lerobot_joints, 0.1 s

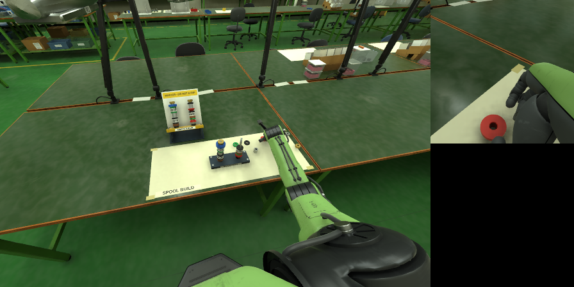R joints 25 30 67 -59 80, 622 -486 27, 43 11 -90, 25 -97 0, 27, tips 16 18 107, 16 76 108, 6 44 74, -10 40 66. Torso joints 649. Base. Head -18 48. Camera 125 -25 663, 64 -21 -74, -31 -95 0
{"j1.pos": 25.3, "j2.pos": 30.0, "j3.pos": 66.7, "j4.pos": -58.5, "j5.pos": 79.7, "grip.pos": 28, "thumb_x.pos": 16.1, "thumb_y.pos": 17.8, "thumb_z.pos": 106.5, "index_x.pos": 16.1, "index_y.pos": 76.1, "index_z.pos": 107.5, "middle_x.pos": 6.4, "middle_y.pos": 43.8, "middle_z.pos": 73.8, "ring_x.pos": -9.9, "ring_y.pos": 40.3, "ring_z.pos": 66.0, "t1.pos": 648.9, "forward.pos": 0.0, "left.pos": 0.0, "turn_left.pos": 0.0, "pan.pos": -18.1, "tilt.pos": 47.9}

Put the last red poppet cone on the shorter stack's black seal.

{"j1.pos": 25.2, "j2.pos": 30.0, "j3.pos": 66.4, "j4.pos": -58.0, "j5.pos": 79.7, "grip.pos": 28, "thumb_x.pos": 15.9, "thumb_y.pos": 18.2, "thumb_z.pos": 106.5, "index_x.pos": 15.9, "index_y.pos": 76.1, "index_z.pos": 107.4, "middle_x.pos": 6.5, "middle_y.pos": 43.8, "middle_z.pos": 73.9, "ring_x.pos": -9.9, "ring_y.pos": 40.3, "ring_z.pos": 66.1, "t1.pos": 648.9, "forward.pos": 0.0, "left.pos": 0.0, "turn_left.pos": 0.0, "pan.pos": -18.0, "tilt.pos": 47.8}
